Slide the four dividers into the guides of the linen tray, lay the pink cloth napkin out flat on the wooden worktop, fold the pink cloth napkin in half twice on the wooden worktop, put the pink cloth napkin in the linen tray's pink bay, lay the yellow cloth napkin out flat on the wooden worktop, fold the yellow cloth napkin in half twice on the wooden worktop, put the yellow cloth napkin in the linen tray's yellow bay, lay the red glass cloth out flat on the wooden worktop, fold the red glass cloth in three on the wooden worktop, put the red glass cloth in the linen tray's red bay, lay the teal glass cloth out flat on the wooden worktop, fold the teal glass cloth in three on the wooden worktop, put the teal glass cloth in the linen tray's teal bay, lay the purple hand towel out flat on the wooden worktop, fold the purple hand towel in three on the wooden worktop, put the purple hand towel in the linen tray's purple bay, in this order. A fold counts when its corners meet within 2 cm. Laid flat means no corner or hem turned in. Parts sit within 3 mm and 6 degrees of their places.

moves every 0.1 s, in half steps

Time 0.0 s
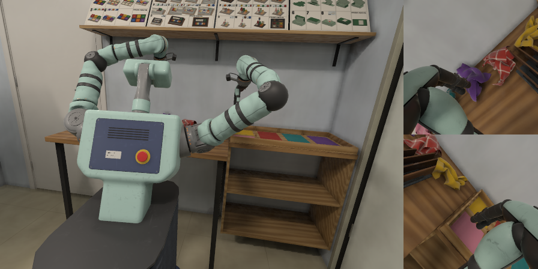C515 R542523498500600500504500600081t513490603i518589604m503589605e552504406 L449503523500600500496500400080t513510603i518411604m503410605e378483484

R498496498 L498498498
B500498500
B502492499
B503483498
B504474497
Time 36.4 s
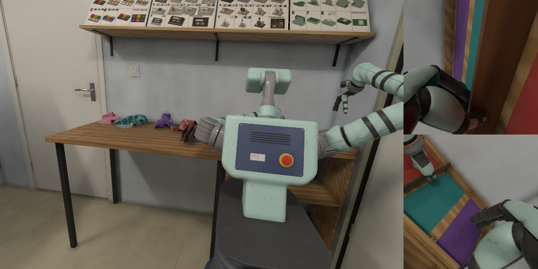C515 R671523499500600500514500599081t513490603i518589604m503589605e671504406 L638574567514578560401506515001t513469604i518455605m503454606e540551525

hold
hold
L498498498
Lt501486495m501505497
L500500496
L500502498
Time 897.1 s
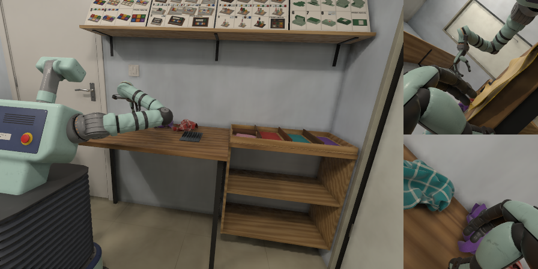C515 R396550563503597525514475596033t513516605i518562605m503562605e452542497 L287584567573566484435575514043t513488605i518433605m503433606e234605516

L502508500
L500500498500500498500
hold
hold
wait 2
L502496500
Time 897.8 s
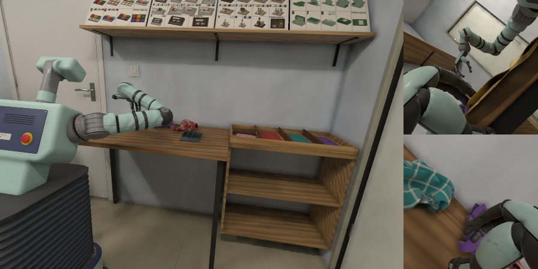C515 R396550563503597525514475596033t513516605i518562605m503562605e452542497 L288585568575564484438577514043t513488605i518433605m503432606e235605516

L502496502
hold
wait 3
L500498498
L500500500
L500502500
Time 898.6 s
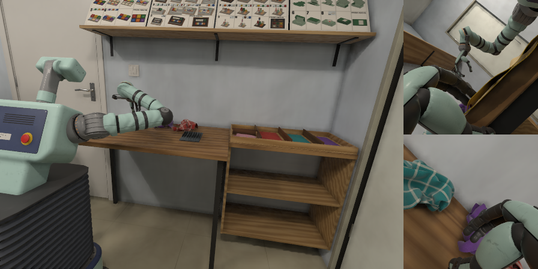C515 R396550563503597525514475596033t513516605i518562605m503562605e452542497 L288586568575564484438577514043t513488605i518433605m503433606e235605516

hold
L502500498
L502500500
L500500500
L500500498500498500500
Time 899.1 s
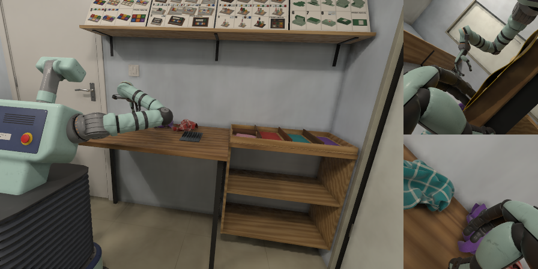C515 R396550563503597525514475596033t513516605i518562605m503562605e452542497 L288587569575564484438577514043t513488605i518433605m503433606e235605516

hold
L500498498
hold
hold
L502498498502500502500
hold
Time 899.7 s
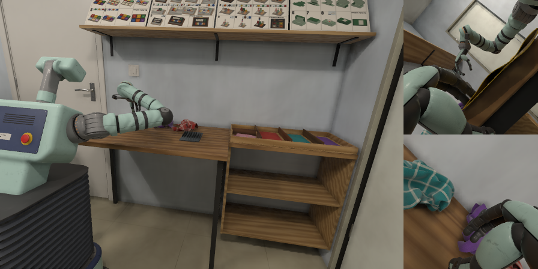C515 R396550563503597525514475596033t513516605i518562605m503562605e452542497 L288587569575564485437577513043t513488605i518432605m503432606e235606516

L500498498m500500499
L498500498500502500500
L496498498
L496498498
L496498498m501501500
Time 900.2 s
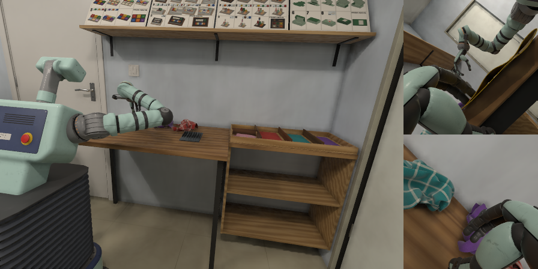C515 R396550563503597525514475596033t513516605i518562605m503562605e452542497 L287587569575564484437577514044t513489605i518431605m503432605e235605516

L496498498
L496498498i500502500
L496498498
L494498499i499503500m499502501
hold
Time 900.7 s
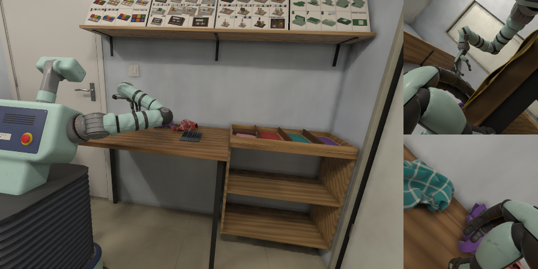C515 R396550563503597525514475596033t513516605i518562605m503562605e452542497 L286587569575564484437577514045t513489605i518431605m504431605e234605516

L496498498
Li500503500
hold
L500498498m500503499
Li501504500
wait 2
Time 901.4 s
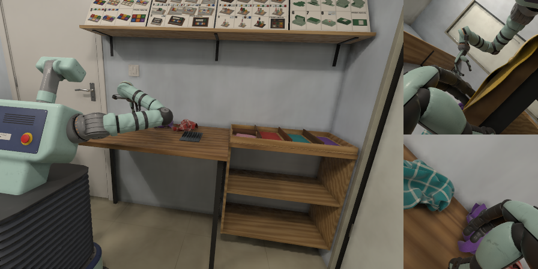C515 R396550563503597525514475596033t513516605i518562605m503562605e452542497 L286587569575564484437577514044t513489605i518432605m503432605e234605516

hold
Lt500499500m501503500
L500498498t500497500i500503500m500502500
L500496498t500492499i500505499m500503499
Lt500497500i500504500m500504500
L502494498t500495500i500505500m500503500
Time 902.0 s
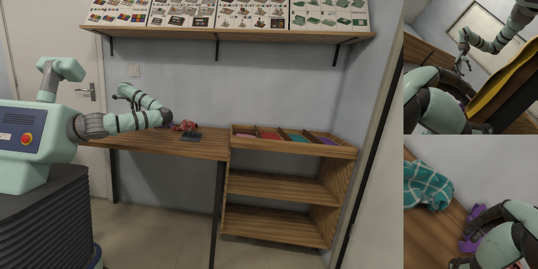C515 R396550563503597525514475596033t513516605i518562605m503562605e452542497 L286587569575564484437577514037t513484604i518434605m503434605e234605516

Lt500499500i500502500m500502500
L502494498498498500500t500496500i500505500m500505500
Li500505500m500505500
L502494496500500500500t500496500i500505500m500505500
L502494496t500497500i500506500m500505500
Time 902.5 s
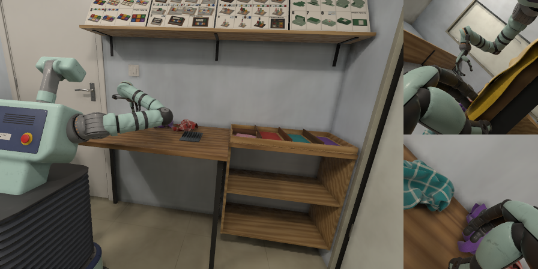C515 R396550563503597525514475596033t513516605i518562605m503562605e452542497 L286586569575564484437577513027t513479605i518439606m503439605e234605516

L502494498t500496500i500506500m500506500
L502494498i500506500m500506500
L502494498t500496500i500507500m500506500
L500494498t500499500i500503499m500502499
L500494498t500493498i499508498m500504498
